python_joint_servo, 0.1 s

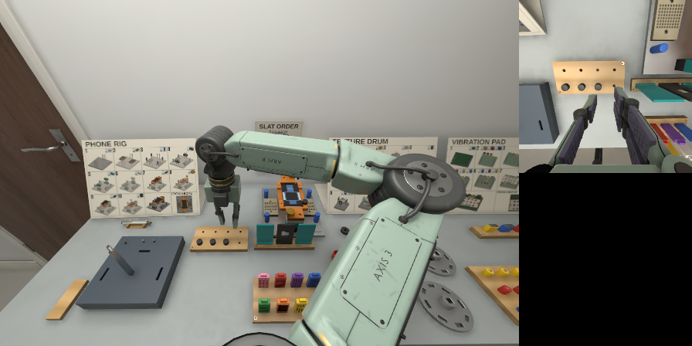R joints 52 110 -77 122 -66 90 74, 596 92 131, 0 -1 -100, -1 -100 1, 28. Torso joints 612. Base. Head 0 36. Camera 243 0 558, 81 0 -59, 0 -100 0
arm.servo_j([0.901, 1.928, -1.338, 2.135, -1.151, 1.573, 1.284])
arm.gripper.move(0.028)
torso.move(0.612)
base.move(0.000, 0.000, 0.000)
head.move(0.001, 0.628)

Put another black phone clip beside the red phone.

arm.servo_j([0.859, 1.907, -1.403, 2.172, -1.202, 1.514, 1.340])
head.move(0.002, 0.629)
